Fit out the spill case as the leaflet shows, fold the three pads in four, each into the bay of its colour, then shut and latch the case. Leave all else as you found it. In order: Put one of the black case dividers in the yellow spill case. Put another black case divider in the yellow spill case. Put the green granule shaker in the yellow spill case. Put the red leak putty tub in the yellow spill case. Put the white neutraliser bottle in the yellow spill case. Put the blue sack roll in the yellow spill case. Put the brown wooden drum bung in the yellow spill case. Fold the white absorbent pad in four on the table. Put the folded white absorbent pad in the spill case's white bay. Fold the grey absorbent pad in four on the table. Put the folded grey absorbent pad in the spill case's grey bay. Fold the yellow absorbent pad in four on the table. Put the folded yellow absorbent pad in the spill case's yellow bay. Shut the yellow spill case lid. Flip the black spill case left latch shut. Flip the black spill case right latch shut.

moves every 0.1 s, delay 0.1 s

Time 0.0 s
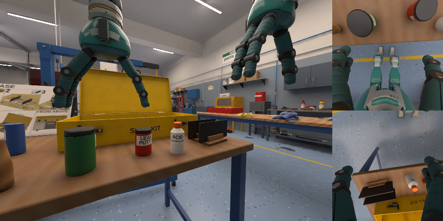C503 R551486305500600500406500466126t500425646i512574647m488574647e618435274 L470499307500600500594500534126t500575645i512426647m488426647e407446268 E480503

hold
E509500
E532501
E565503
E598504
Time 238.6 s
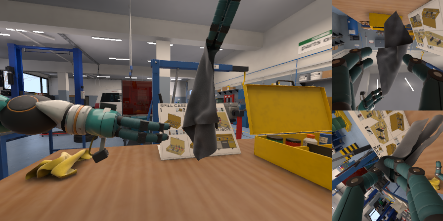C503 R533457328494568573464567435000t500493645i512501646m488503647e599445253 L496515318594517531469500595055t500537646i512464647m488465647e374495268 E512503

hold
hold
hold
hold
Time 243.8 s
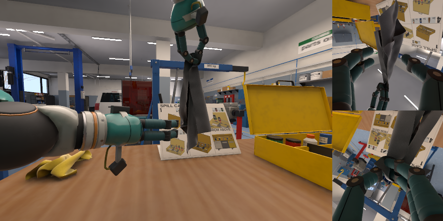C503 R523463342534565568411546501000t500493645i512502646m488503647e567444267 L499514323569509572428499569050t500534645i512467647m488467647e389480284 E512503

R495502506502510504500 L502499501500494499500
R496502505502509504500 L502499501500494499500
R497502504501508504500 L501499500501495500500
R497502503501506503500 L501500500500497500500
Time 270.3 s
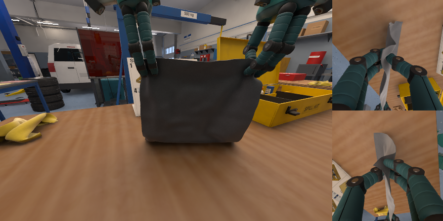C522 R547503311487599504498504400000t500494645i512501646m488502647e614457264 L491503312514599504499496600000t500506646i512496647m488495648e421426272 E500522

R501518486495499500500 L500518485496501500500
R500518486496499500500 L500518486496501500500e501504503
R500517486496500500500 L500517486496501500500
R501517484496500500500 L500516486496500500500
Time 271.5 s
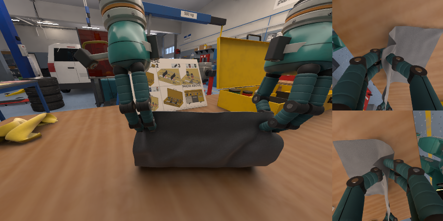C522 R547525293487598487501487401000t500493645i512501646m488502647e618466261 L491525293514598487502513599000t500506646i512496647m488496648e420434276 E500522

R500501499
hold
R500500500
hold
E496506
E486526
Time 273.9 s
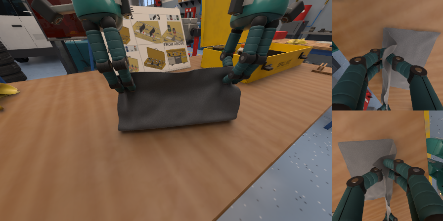C538 R536523307492598482516484403000t500493645i512501646m488502647e606463283 L480524300513598485488517598000t500506646i512496647m488496647e417435270 E492538

R498513514499500499500 L498512515499500501500
R497513514500500499500e488503506 L498513514499500501500
R497513514500500498500 L497514513499500501500
R498512514 L498513513499500501500
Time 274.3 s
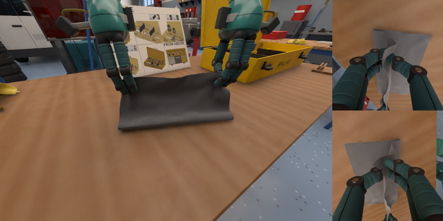C538 R534529315493598480515481403000t500493645i512501646m488502647e601466286 L479530308511598483487519597000t500506646i512496647m488496647e421440273 E492538

R498515514499500499500 L498514512499500501500
R497514515499500499500 L498514514499500501500
R498514513499500499500 L496514514
R499514511499500499500 L497514512499500501500
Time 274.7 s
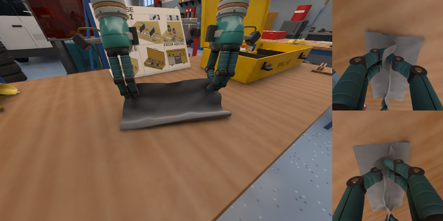C538 R533535321495598479515480403000t500493645i512501646m488502647e595469289 L478535313510598481487520597000t500506646i512496647m488496647e425447276 E492538

R499513511499500498500 L498513511499500501500
R500511511499500498500 L498513509498500501500e511512504
R500510510499500499500 L498511509
R499509508 L499509508499501501500
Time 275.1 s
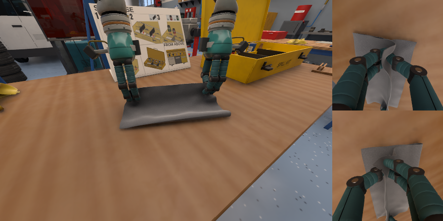C538 R533541326498597477514477404000t500493645i512500646m488502647e590473291 L477542318509597478487523596000t500506646i512496647m488496647e429454278 E492538

R500507506499500499500 L500507506
R500505505 L500505504
L500503502
hold
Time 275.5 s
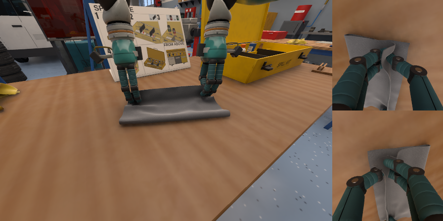C538 R532544329498597475514476404000t500493645i512500646m488502647e586475292 L477545321508597477488524596000t500506646i512496647m488496647e432458279 E492538

hold
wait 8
R500500501
R500500502502500501500t500512494i500494497m500492496 L499500501501500500500t500486493i500509495m500510495
R500500502505500501500t500497498i500508500m500506499 L499500502503499500500t500502497i500495498m500496498
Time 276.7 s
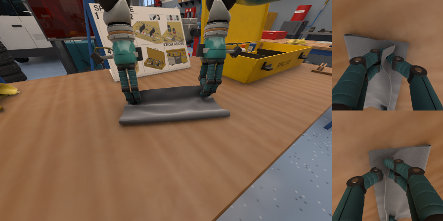C538 R532544329498597476514476404000t500493645i512500646m488502647e586475292 L477546321508597477488523596000t500506646i512496647m488496647e432458279 E492538

R500500503507500501500t500482500i500522501m500521500 L500499504506499501500t500518499i500480500m500481499
R499500505509501501500t500478500i500526501m500525500 L500498504507500502500t500523500i500478500m500478500
R499500507509501501500t500481501i500521501 L500498504507500501500t500520500i500480500m500480500
R499499509508500501500t500491500i500511500 L499499505507500500500t500510500i500490500m500490500
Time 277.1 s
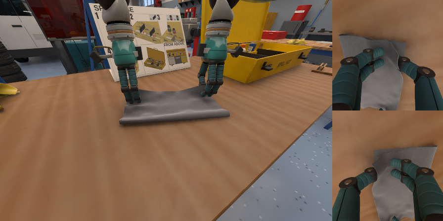C538 R532544331497599484515484402012t500484645i512513646m488513646e590474291 L476545323507598484487517598012t500515645i512486646m488486646e431455279 E492538

R498499512508500501500i500504500 L498501507507500501500t500503500
R497499514509501502500m500501500 L498501509507499501500
R498500515509501502500 L498500511507499501500e502493500
R498499515509500501500 L498498513507500501500
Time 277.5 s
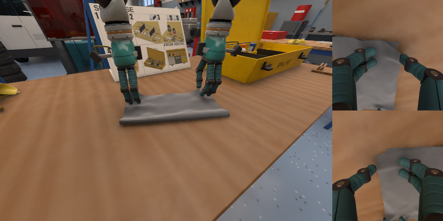C538 R531544337495600499514499401040t500471645i512528647m488528647e591474291 L476545326506600495486505599040t500529646i512472647m488472646e429453278 E492538

R498492514509500501500e503492500 L498499513507500501500
R499484510508501502500 L498498513507500501500
R498481503505504502500 L498495511507500501500
R495482496502507502500 L498491509507499500500
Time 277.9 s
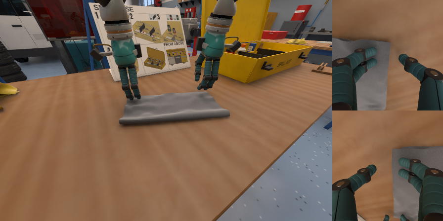C538 R531540343493599512513512402041t500470645i512528647m488528647e593471290 L475544332504600506486495599040t500529646i512472647m488472646e430450278 E492538

R492485490500512502500 L497485506507499500500
R489490486498515502500 L495481501505499499500
R487492484496516501500 L491479494504498497500e483477490
R485492483496517501500 L484478489504496495500e475474485
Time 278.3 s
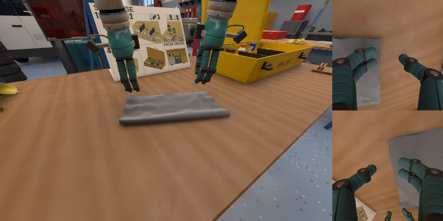C538 R528534340492599514499514401041t500470645i512528647m488528647e594468290 L474539335504599515485486598040t500529646i512472647m488472646e427444276 E492538

R484491484497517501500 L479478486504495494500e469476481
R484491485497517501500 L477478485504495493500e467478479
R486492484497516501500 L477480484504496494500
R487492483497516502500 L478481483504496494500
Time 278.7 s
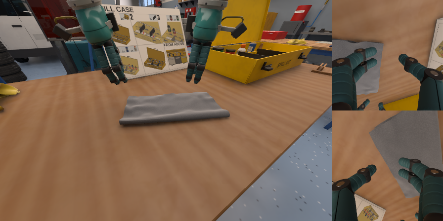C538 R521531333493599511473509404041t500470645i512528647m488528647e591466291 L466530331510597522478481595040t500529646i512472647m488472646e415434269 E492538

R487490485497517502500 L478480484504495494500
R487492486497517501500 L477481484503495494500
R488493487497515501500 L478483486503496494500
R490493488497513501500 L480485488503496495500e477492475
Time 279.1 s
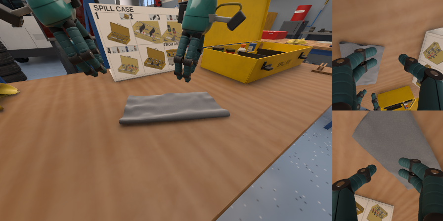C538 R515526325494599508447504416041t500470645i512528647m488528647e588465292 L455520323518594530468477592040t500529646i512472647m488472646e401427257 E492538

R492494491498510501500 L485488491502497496500e484493480
R494495494498507501500 L491491494501498497500
R497498497499504500500 L495496497
R499500499
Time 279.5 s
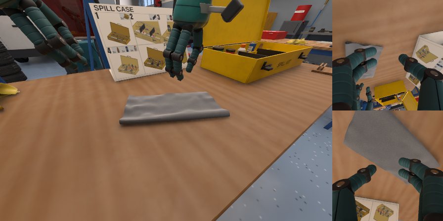C538 R511524321493600506435500424041t500470645i512528647m488528647e586464293 L449515319523591534462476589040t500529646i512472647m488472646e393425248 E492538

L500500500500500500500
hold
Rt500496500i500505500m500505500
R498503500499504500500t500491500i500509500m500509500
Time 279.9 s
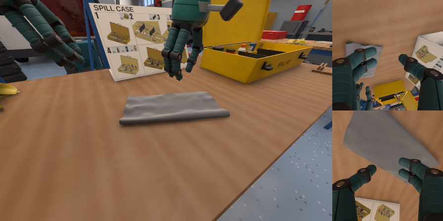C538 R510524321494600506433500426041t500470645i512528647m488528647e585464293 L448514318523591535462476589040t500529646i512472647m488472646e392425248 E492538

R497507500499508500500t500492500
R496511499499512499500
R495513498498515499500e492503502
R495513498498516499500
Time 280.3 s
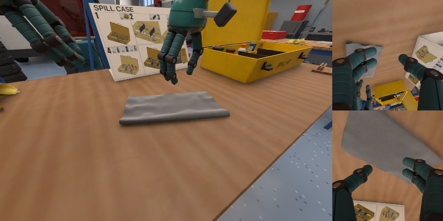C538 R509526320495600505425500434057t500462645i512536647m488536646e583466294 L448514318523591534462476589040t500529646i512472647m488472646e392425248 E492538

R495513497498516499500
R496514497498516499500
R496514498499516499500
R496515499499516499500
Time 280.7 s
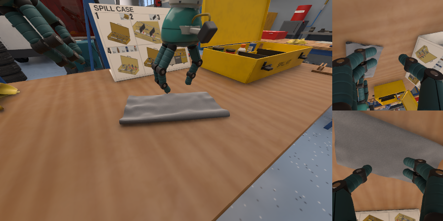C538 R507532319497600503413499452058t500462645i512537647m488537646e580468295 L448514318523591534462476589040t500529646i512472647m488472646e392425248 E492538

R495515499498516499500
R495512499498514500500
R495510499499512500500
R497508500499510499500
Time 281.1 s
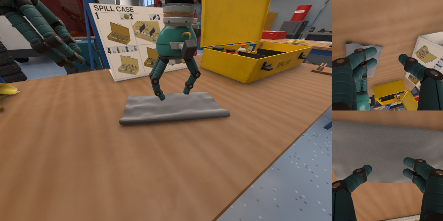C538 R505539319499600501403499477058t500462645i512537647m488537646e577472295 L448514318523591534462476589040t500529646i512472647m488472646e392425248 E492538

R498506500499508499500
hold
hold
hold
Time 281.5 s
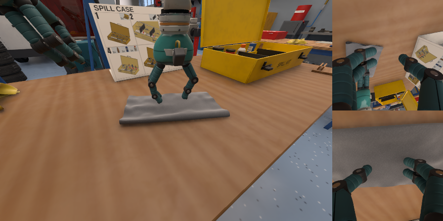C538 R504541319500600499401500488058t500462645i512537647m488537646e575474295 L448514318523591534462476589040t500529646i512472647m488472646e392425248 E492538

hold
R500504499
R501509499
R501512499
R500512500
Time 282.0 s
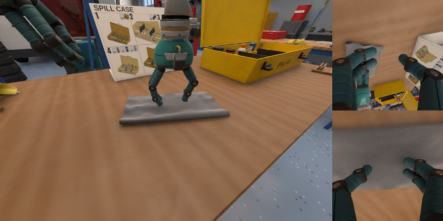C538 R504544318500600499401500488058t500462645i512537647m488537646e575475295 L448514318523591534462476589040t500529646i512472647m488472646e392425248 E492538

R499511500
R499509500
R500505500
hold
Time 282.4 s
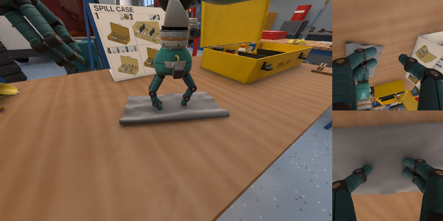C538 R504547318500600500401500488057t500462645i512536646m488536646e574477295 L448514318523591535462476589040t500529646i512472647m488472646e392425248 E492538

hold
Ri500502501
Rt500504500i500496500m500496500
Rt500505500i500495500
Rm500495500
Rt500505500i500495500
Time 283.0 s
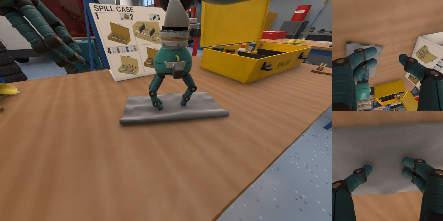C538 R504547318499600500401499488055t500463645i512534646m488535646e574477295 L448514318523591534462476589040t500529646i512472647m488472646e392425248 E492538

Rt500505500m500496500
Rt500505500i500496500m500496500
Rt500505500i500496500m500496500
Rt500505500i500496500m500496500
Rt500505500i500496500m500496500
Rt500505500i500496500m500496500
Rt500505500m500496500
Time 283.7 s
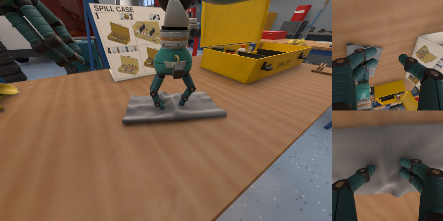C538 R504547319500600500401500488043t500469645i512529646m488529646e574477295 L448514318523591534462476589040t500529646i512472647m488472646e392425248 E492538

Rt500505500i500496500m500496500
Rt500505500i500496501m500496501
Rt500505500m500496501
Rt500505500i500496500m500496500
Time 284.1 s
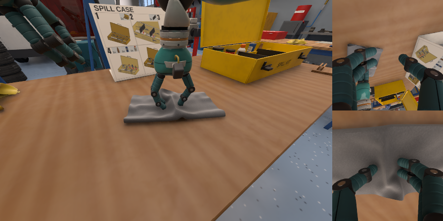C538 R504547319500600500401500488035t500473645i512525646m488525646e574477295 L448514318523591534462476589040t500529646i512472647m488472646e392425248 E492538

Rt500505500i500495500m500495500
Rt500505500m500495500
Ri500496500m500495500
Rt500504500i500496500m500495500
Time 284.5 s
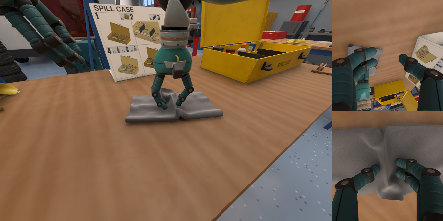C538 R504547319500600500401500488027t500477645i512521646m488521646e574477295 L448514318523591534462476589040t500529646i512472647m488472646e392425248 E492538

Rt500504500i500496500m500496500
Rt500504500i500496500m500496500
Rt500504500i500496500m500496500
Rt500504500i500496500m500496500
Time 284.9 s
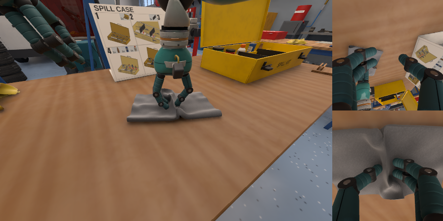C538 R504547319500600500401500488017t500482645i512517646m488516646e574477295 L448514318523591534462476589040t500529646i512472647m488472646e392425248 E492538

Rt500504500i500496500m500496500
Rt500504501i500496501m500496501
Rt500504501i500496501m500496501
Rt500504500i500496500m500496500
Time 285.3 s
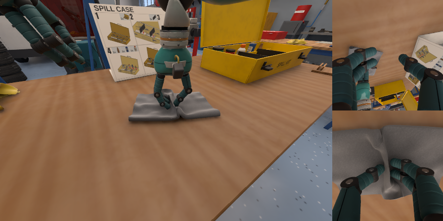C538 R504547319500600500401500488008t500486645i512512646m488511646e574477295 L448514318523591535462476589040t500529646i512472647m488472646e392425248 E492538

Rt500505500i500495500m500495500
Rt500505500i500495500m500495500
Rt500499500i500495500m500495500
Rt500500499i500494499m500494499
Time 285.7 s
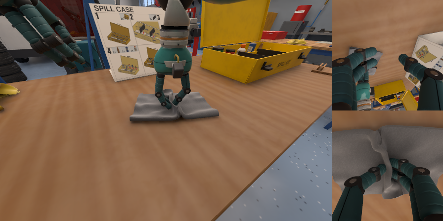C538 R504547319500600500401500488002t500489646i512509647m488508647e574477295 L448514318523591535462476589040t500529646i512472647m488472646e392425248 E492538

Ri500493499m500493499
Rt500502499i500498499m500498499
Rt500507498i500496498m500495498
Rt500514495i500491496m500491496
Rt500519491i500486493m500486493
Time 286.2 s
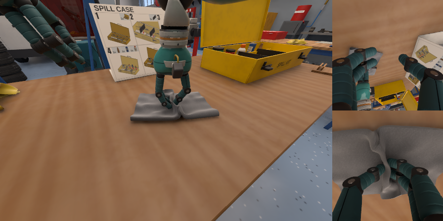C538 R504547319500600500401500488001t500488646i512506647m488505647e574477295 L448514318523591534462476589040t500529646i512472647m488472646e392425248 E492538

hold
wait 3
R501502499
R501499499
R500494500
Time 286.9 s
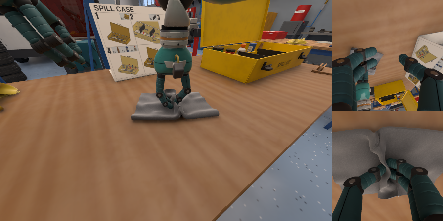C538 R504547318500600500401500488000t500489645i512505646m488504646e574477295 L448514318523591534462476589040t500529646i512472647m488472646e392425248 E492538

R500489500
R500487500
R500488500e502490501
R500488500
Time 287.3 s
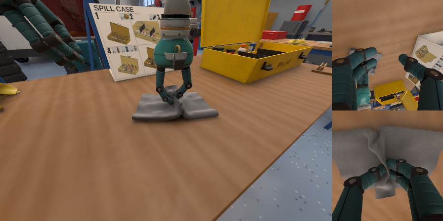C538 R504542318500600500401500488000t500490645i512505646m488504646e575475295 L448514318523591535462476589040t500529646i512472647m488472646e392425248 E492538

R500487499
R500483499
R501479500
R502476501
